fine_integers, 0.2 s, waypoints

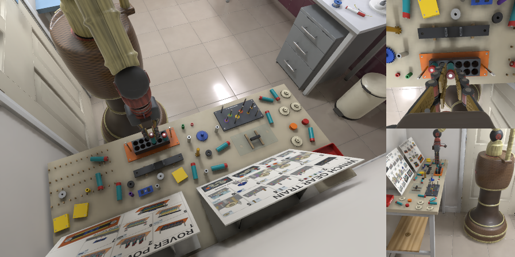R 606 -33 111, 0 0 -100, -21 -98 0, 16. Base. Camera 963 -107 774, -38 28 -88, 57 82 2
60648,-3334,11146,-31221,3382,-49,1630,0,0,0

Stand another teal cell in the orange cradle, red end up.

60774,-3391,10735,-31230,3385,-57,23,-1,-1,0
